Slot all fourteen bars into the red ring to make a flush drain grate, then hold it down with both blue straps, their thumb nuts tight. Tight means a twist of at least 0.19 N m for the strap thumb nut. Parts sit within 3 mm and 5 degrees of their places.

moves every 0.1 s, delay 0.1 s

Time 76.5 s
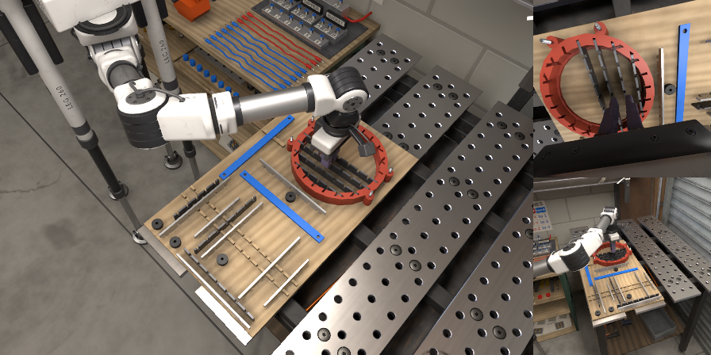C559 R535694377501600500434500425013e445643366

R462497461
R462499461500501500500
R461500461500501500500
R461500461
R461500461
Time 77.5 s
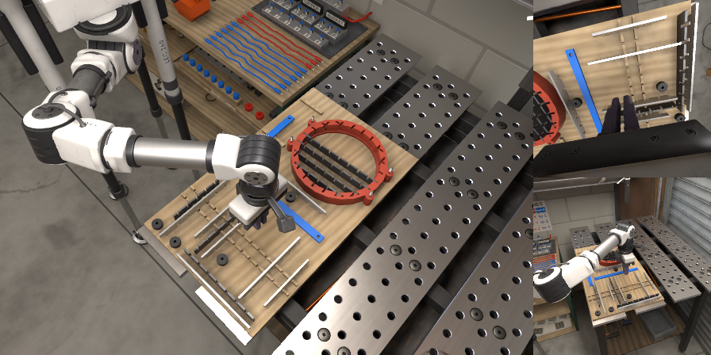C559 R496693336500600500432500427007e408644359

R461502462500501500500
R462504463
R467512466
R473520472500501501500
R484522484
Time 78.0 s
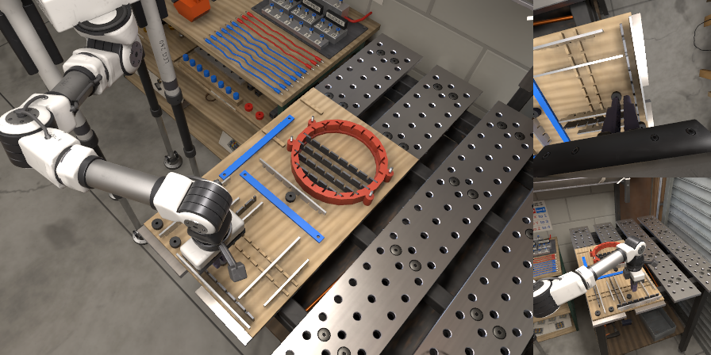C559 R478698317500600500431500428007e397648358

R494519494
R499512499
hold
hold
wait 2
R501503500
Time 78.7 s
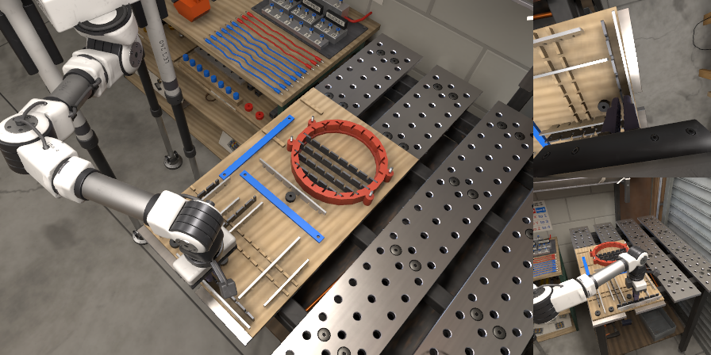C559 R476703316500600500430500428007e396651358

R501508499
R501511499
R500511500
R500509500
R500507500
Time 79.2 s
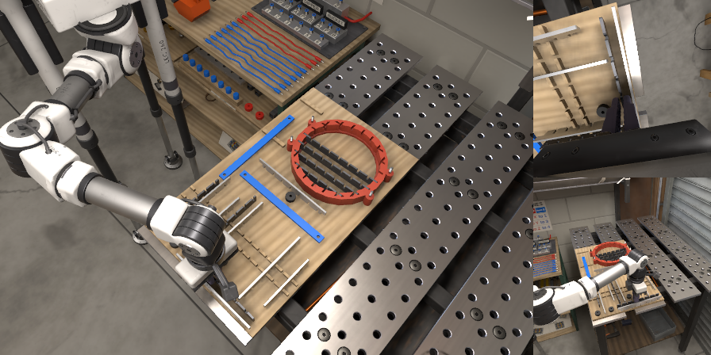C559 R476708315500600500430500428007e396653357

hold
R500501500
hold
hold
R500500500500500500493
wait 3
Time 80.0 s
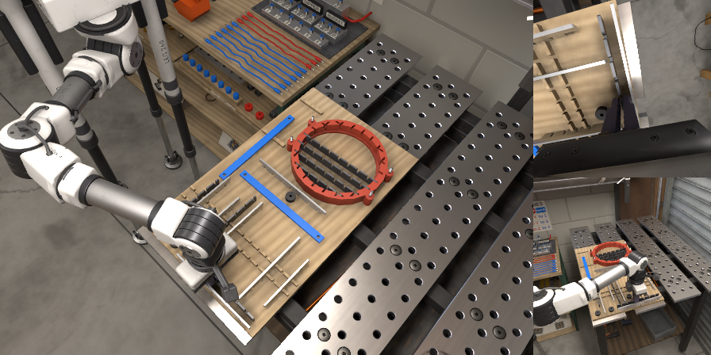C559 R476709315500600500430500428004e396653357

hold
hold
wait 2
R500488500
R501475501
R505461506
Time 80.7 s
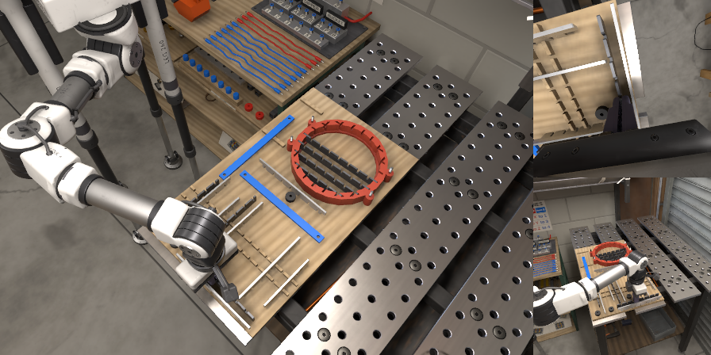C559 R476706315500600500430500428003e396651358

R511457513
R523465525e513485503
R533480535500499500500
R538492541
R539497542500499500500
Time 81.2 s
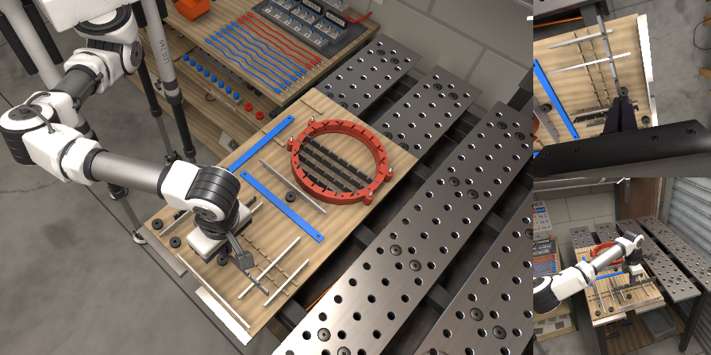C559 R487690327500600500431500428003e404644359

R539499543
R539500543500499499500
R539500542
R539500542500499500500
R539500543
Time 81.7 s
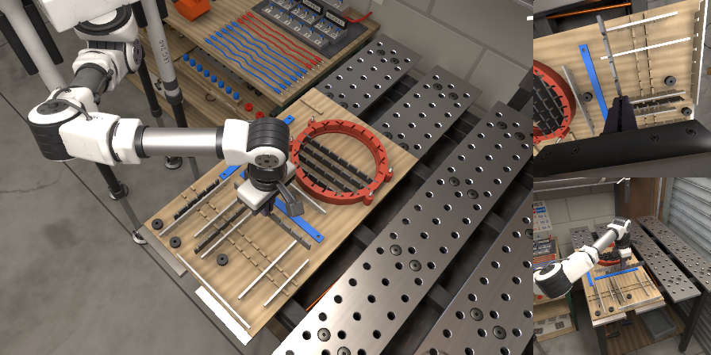C559 R507690350500600500432500427003e419641360

R539499543500499500500
R538499542
R538499542500499499500
R539500542
R539500542
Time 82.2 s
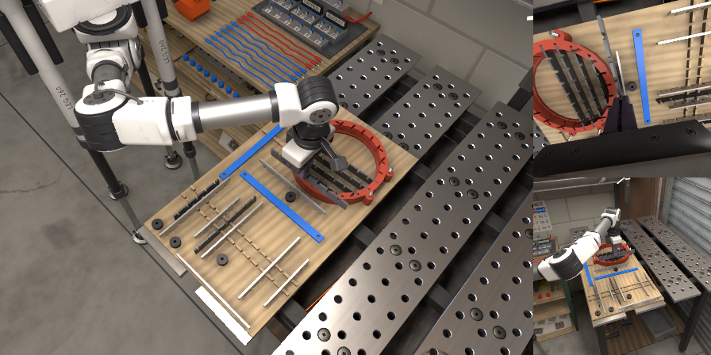C559 R527690373500600500433500426003e439640365

R539500543500499500500
R538503542
R535511538500499499500
R530518532500499499500
R518521519
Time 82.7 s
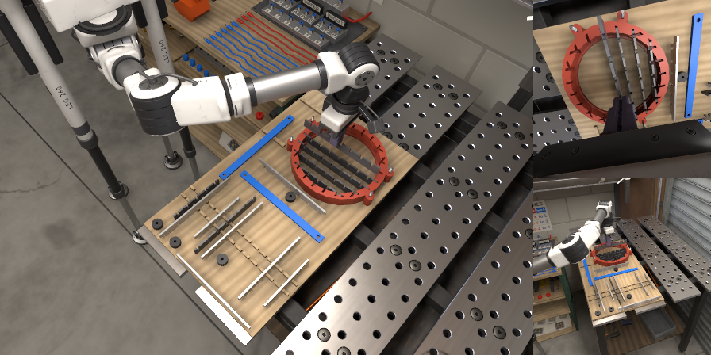C559 R546693394500600500434500425003e459642375

R507519508
R500512501
R499504499
hold
hold
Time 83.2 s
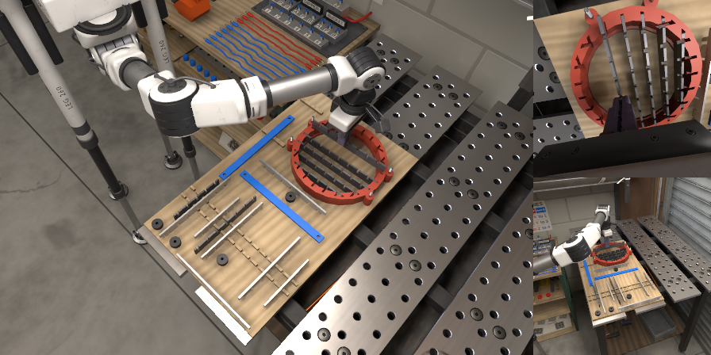C559 R549700398500600500434500425003e461645375

R500499500
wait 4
R500501500
R500502500
R500505500
R500507500
R500510500
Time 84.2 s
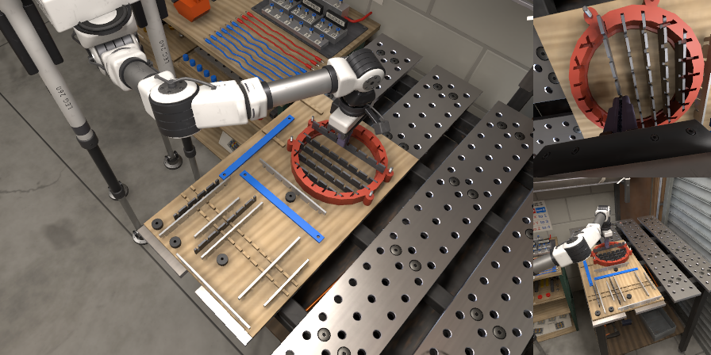C559 R549702398500600500434500424003e461646375

R500511500
R500511500
R500509500
R500507500
R500505500
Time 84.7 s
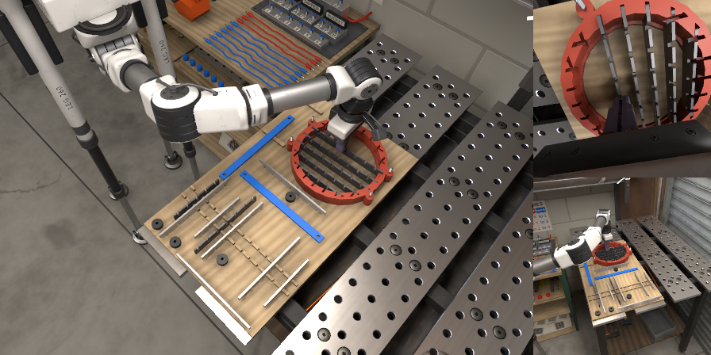C559 R549707398500600500434500425003e461648374

hold
hold
hold
R500501500500500500510
R500501500500500500508
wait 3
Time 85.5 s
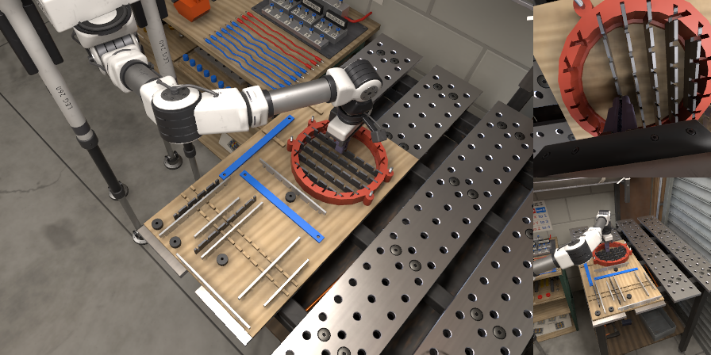C559 R549708398500600500434500425011e461649374

hold
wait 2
R500489500
R498477499500499500500
R488468492500492499500
R475467482500485500500
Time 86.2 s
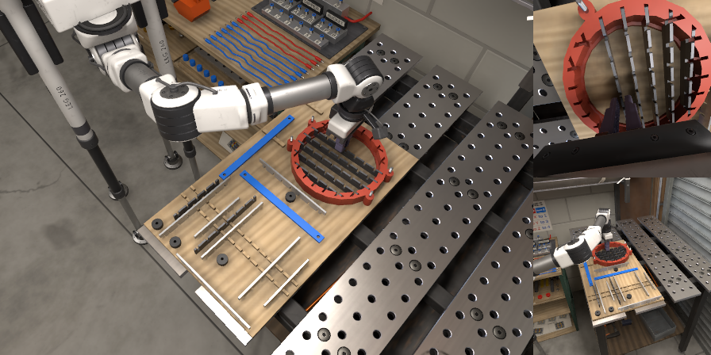C559 R549702398500600500436500423011e459645373

R465476474500479500500
R459488470500475500500
R457497468500472501500
R456500468500472501500
R456501468500472501500
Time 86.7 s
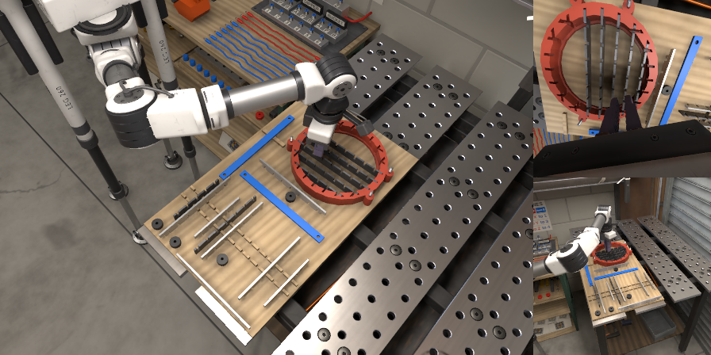C559 R529693383500600500473500404011e438643363

R456500468500472501500e455511485
R456500468500472501500
R456500469501473501500
R456500468501473500500
R456501468500472500500
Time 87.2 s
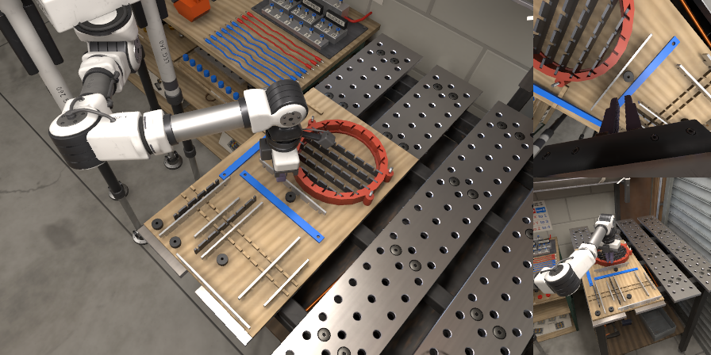C559 R506693366500600500523500403011e414649357

R456502468500472501500
R457504469500473501500
R461511471500474501500e462502504
R467519476500477501500e468501505
R480521486500486501500
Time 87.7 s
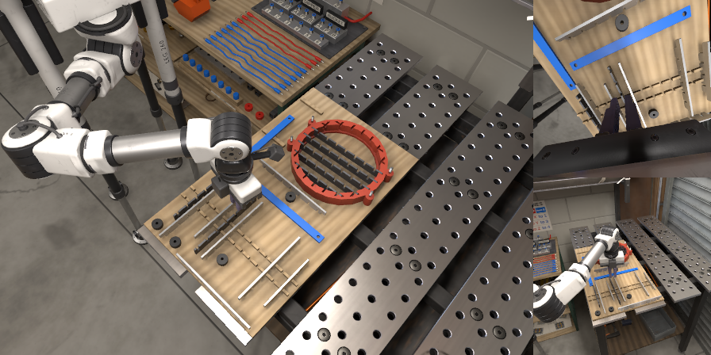C559 R485697349500600500566500425011e393652358

R492520495500495500500
R499512499
R500505500
hold
hold
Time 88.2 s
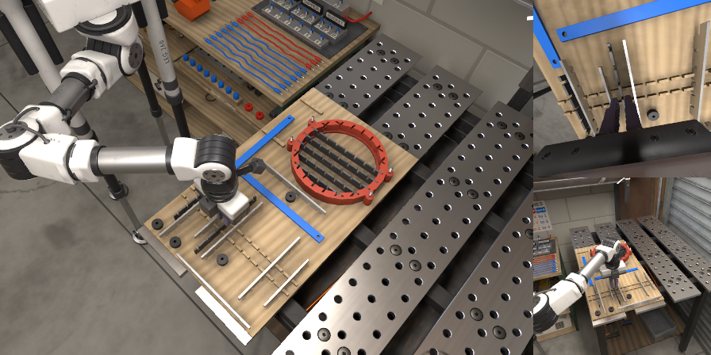C559 R481703347500600500572500430011e391655358

hold
R500504500
R500508500
R500511500
R500511500
R500509500
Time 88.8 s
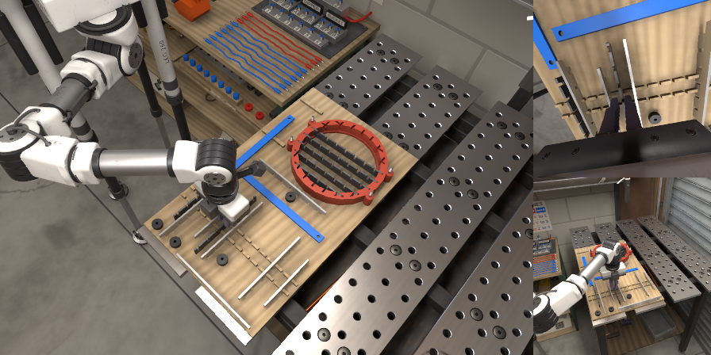C559 R481707347500600500572500430011e391657357

R500507500
hold
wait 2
R500500500500500500489
hold
hold
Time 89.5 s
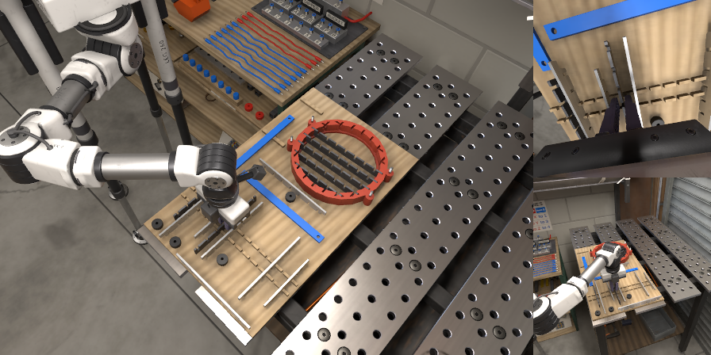C559 R481709347500600500572500430011e391658357

hold
hold
hold
hold
hold
R500489500
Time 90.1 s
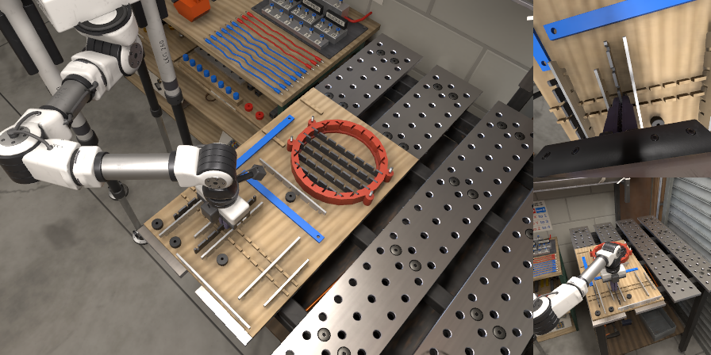C559 R481709347500600500572500430003e391658357

R501476501
R506462504500503500500
R513456509500507500500
R526464518500514500500
R537479525500521500500
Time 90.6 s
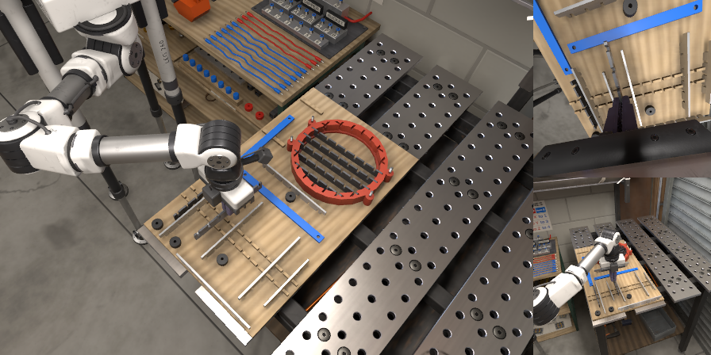C559 R487692351500600500564500423003e397648358

R544491530500525500500
R545497531500525500500
R545499531500525500500
R545500531500526499500
R545500531499526499500
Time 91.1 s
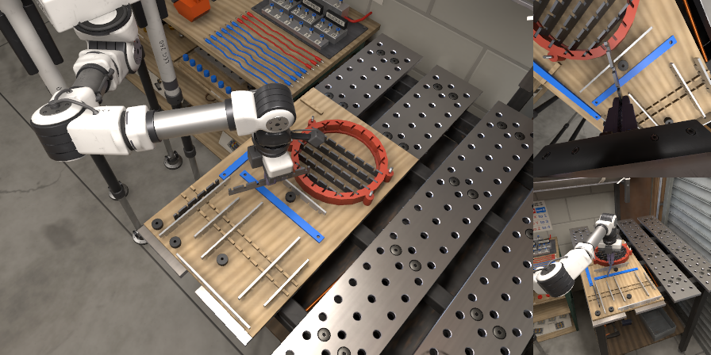C559 R510690367500600500523501403003e420641360

R545500532499525499500
R545499532500525499500
R545500531500526500500e547503513
R545499531500526500500e547511513
R545500531500525499500
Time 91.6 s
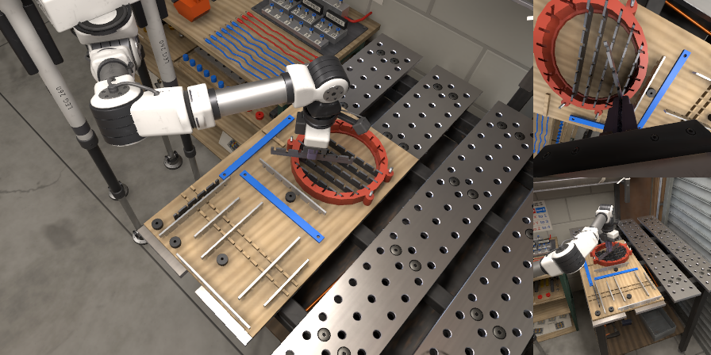C559 R533690384499600500476500403003e444641367

R545501531499525499500
R544503531499525500500
R540511528499524500500
R534519523500521499500
R520522514500513499500
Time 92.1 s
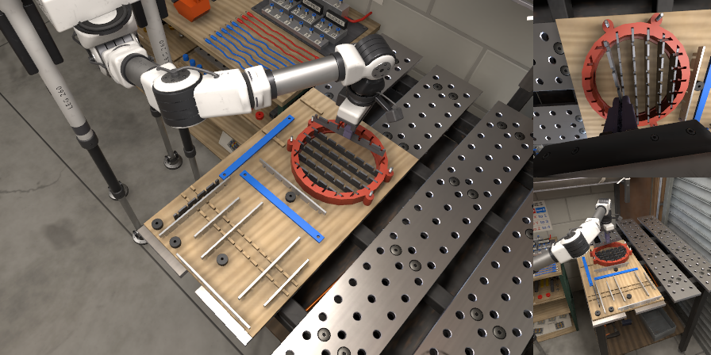C559 R555694400499600500438500422003e466643380

R508520505
R501512500
hold
hold
hold
hold
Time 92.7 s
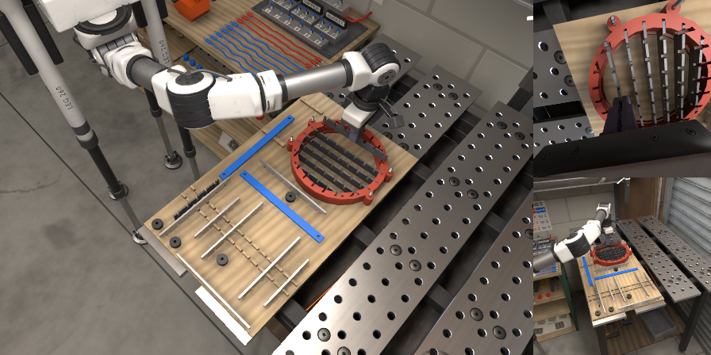C559 R557700401500600500435500424003e468646380

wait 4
R500501500500501500500
R500503500
R499505500500501500500
R499507500
R500509500
R500511500
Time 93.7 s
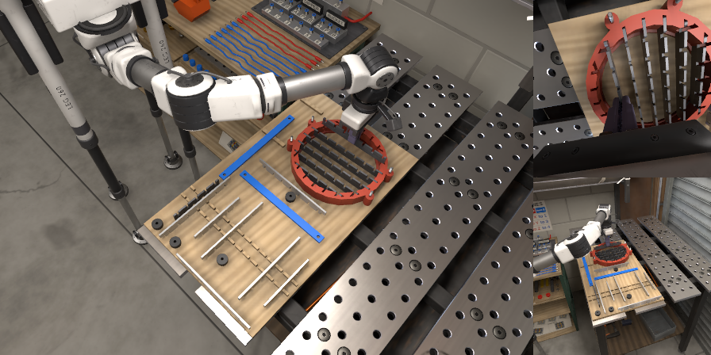C559 R556703401500600500434500425003e468647380

R500511500
R500509500
R500507500
R500505500
hold
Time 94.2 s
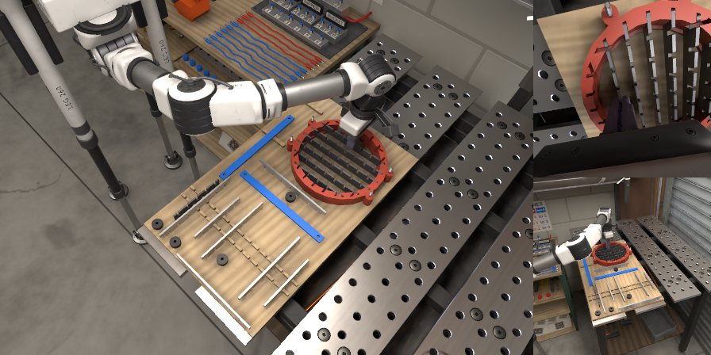C559 R556708401500600500434500425003e468649379

R500501500
hold
hold
R500501500500500500510
R500501500500500500508
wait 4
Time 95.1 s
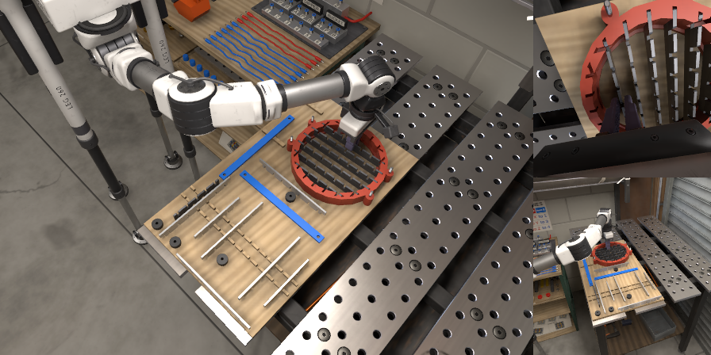C559 R556708401500600500434500425011e468649379

hold
hold
R500488500
R498476499500499500500
R486467493500495500500
R472468485500490500500
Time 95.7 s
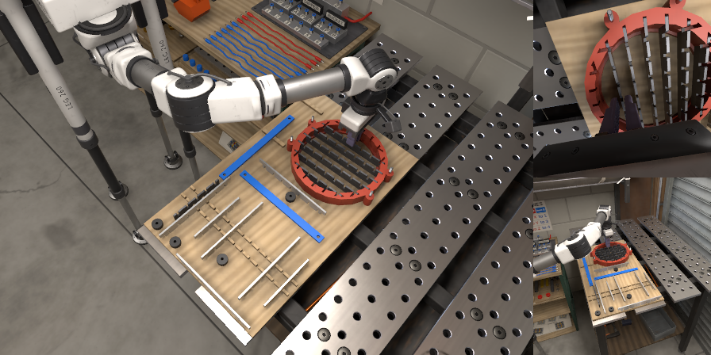C559 R554700400500600500436500423011e466645378

R460477478500485500500
R453489475500481500500
R450497473500480500500
R450499473500480501500
R450500473501480501500
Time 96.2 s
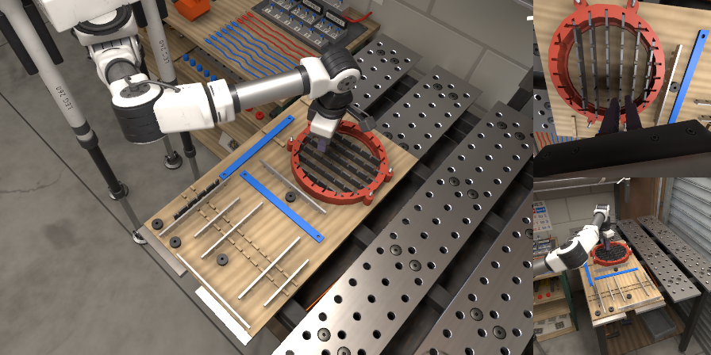C559 R531693387501600499463500407011e442641366

R450500473501480501500
R449501473500480501500
R449501473500480501500
R449500474500480501500
R450500473501481501500
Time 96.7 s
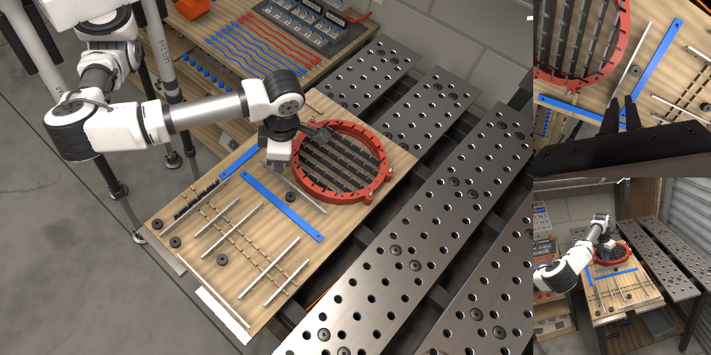C559 R504693372500600500499500400011e414644359

R450500473501481501500
R450500473500480500500
R450500473500480500500e451516503
R450500473500480501500
R450501474500480501500e455506511
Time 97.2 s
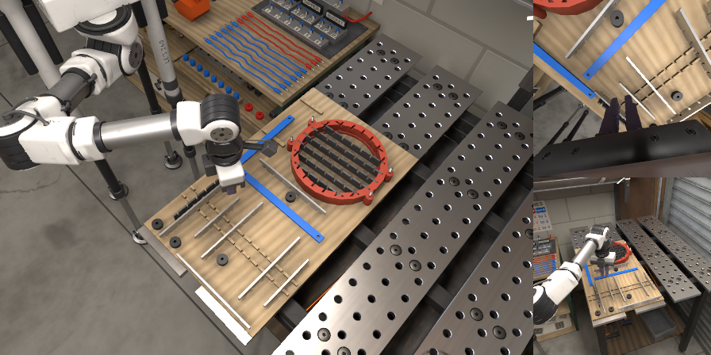C559 R478693358501600500535500406011e388651359

R450501474500481501500e454495517
R449501474500481501500
R450503474500480501500
R455511476500481500500e465503518
R463519480500484500500e471501517
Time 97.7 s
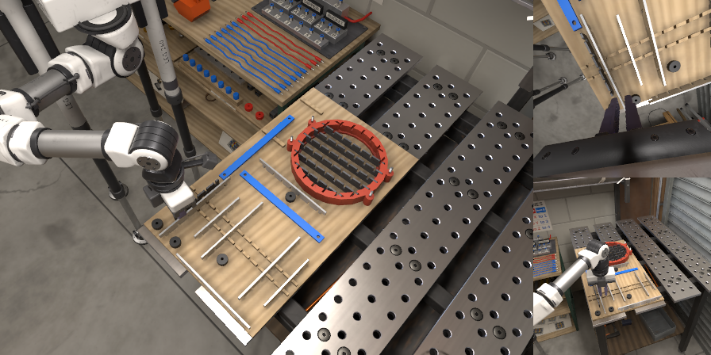C559 R453696344501600500565499424011e366652368

R477522488500490501500
R491521495
R499513498
hold
hold
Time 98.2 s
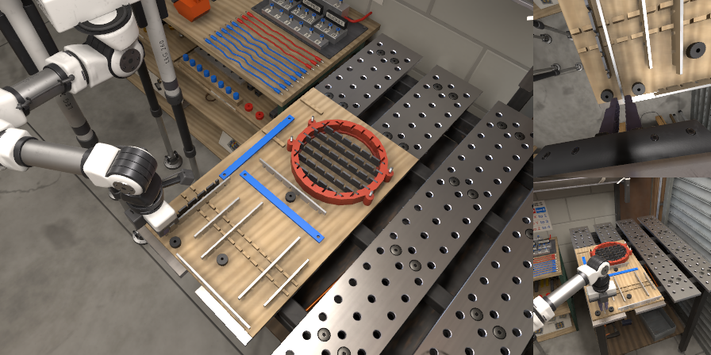C559 R447704340500600500571500430011e361655370

hold
hold
R500505500
R500510499500499500500
R500514499
R501514499
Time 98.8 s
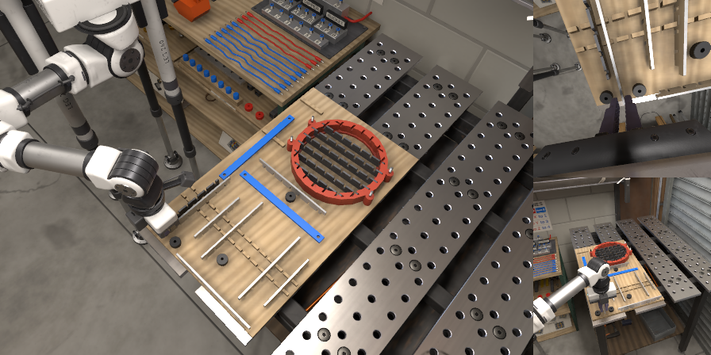C559 R447707340500600500572500430011e361657370

R501512500
R500508500
R500504500
hold
hold
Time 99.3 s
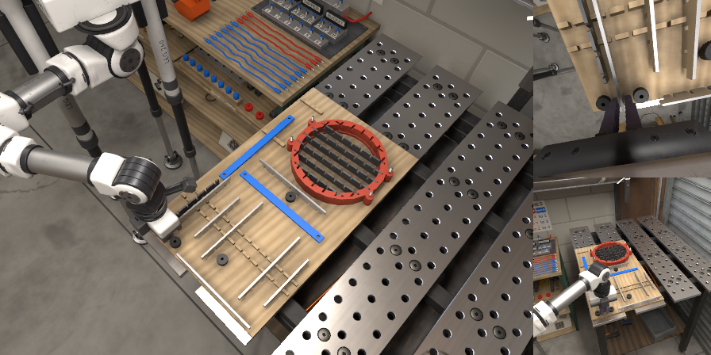C559 R447711340500600500572500430011e361658370

hold
R500500500500500500489
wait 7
R499499501
R499497501
R499495500
